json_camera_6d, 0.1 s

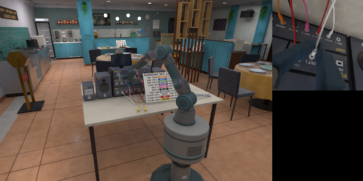R -87 -56 1724, -20 51 84, -94 12 -31, 10. Base. Camera 1511, -1 -93 -36
{"arm": {"position": [-0.087, -0.056, 1.724], "rotation": [0.260, 0.851, -0.455, -0.944, 0.124, -0.307], "gripper": 0.010}, "base": [0.000, 0.000, 0.000]}

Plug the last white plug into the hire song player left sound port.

{"arm": {"position": [-0.092, -0.058, 1.734], "rotation": [0.262, 0.850, -0.457, -0.943, 0.126, -0.308], "gripper": 0.000}, "base": [0.000, 0.000, 0.000]}
